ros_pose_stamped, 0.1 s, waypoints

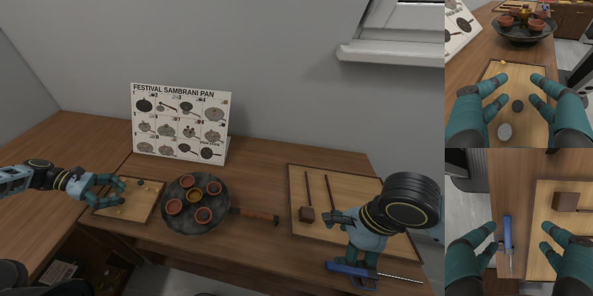R 334 -246 105, 0 0 -100, 100 4 0, 66, tips 19 -41 132, 19 41 131, -19 41 131, -19 -41 131. L 356 424 62, 16 -85 -50, -98 -19 0, 32, tips 19 24 131, 19 -24 131, -19 -24 131, -19 24 131. Base. Head 12 45. Camera 132 18 584, 69 15 -71, 21 -98 0
right_pose: {position: {x: 0.3340, y: -0.2458, z: 0.1051}, orientation: {x: 0.692, y: 0.722, z: 0.001, w: 0.001}}
right_gripper: {position: 0.0655}
right_thumb: {thumb_x: 0.0186, thumb_y: -0.0406, thumb_z: 0.1315}
right_index: {index_x: 0.0186, index_y: 0.0411, index_z: 0.1307}
right_middle: {middle_x: -0.0186, middle_y: 0.0411, middle_z: 0.1312}
right_ring: {ring_x: -0.0186, ring_y: -0.0415, ring_z: 0.1311}
left_pose: {position: {x: 0.3565, y: 0.4239, z: 0.0619}, orientation: {x: 0.668, y: -0.549, z: 0.386, w: 0.321}}
left_gripper: {position: 0.0315}
left_thumb: {thumb_x: 0.0186, thumb_y: 0.0239, thumb_z: 0.1311}
left_index: {index_x: 0.0186, index_y: -0.0238, index_z: 0.1310}
left_middle: {middle_x: -0.0186, middle_y: -0.0239, middle_z: 0.1308}
left_ring: {ring_x: -0.0186, ring_y: 0.0240, ring_z: 0.1310}
base: {forward: 0.0000, left: 0.0000, turn_left: 0.000}
head: {pan: 0.210, tilt: 0.784}

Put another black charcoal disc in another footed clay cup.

right_pose: {position: {x: 0.3338, y: -0.2466, z: 0.1049}, orientation: {x: 0.694, y: 0.720, z: 0.001, w: -0.002}}
right_gripper: {position: 0.0658}
right_thumb: {thumb_x: 0.0186, thumb_y: -0.0408, thumb_z: 0.1315}
right_index: {index_x: 0.0186, index_y: 0.0413, index_z: 0.1307}
right_middle: {middle_x: -0.0186, middle_y: 0.0419, middle_z: 0.1311}
right_ring: {ring_x: -0.0186, ring_y: -0.0421, ring_z: 0.1310}
left_pose: {position: {x: 0.3566, y: 0.4253, z: 0.0562}, orientation: {x: 0.669, y: -0.550, z: 0.384, w: 0.319}}
left_gripper: {position: 0.0313}
left_thumb: {thumb_x: 0.0186, thumb_y: 0.0239, thumb_z: 0.1310}
left_index: {index_x: 0.0186, index_y: -0.0233, index_z: 0.1312}
left_middle: {middle_x: -0.0186, middle_y: -0.0238, middle_z: 0.1309}
left_ring: {ring_x: -0.0186, ring_y: 0.0238, ring_z: 0.1310}
base: {forward: -0.0001, left: 0.0000, turn_left: 0.000}
head: {pan: 0.217, tilt: 0.784}
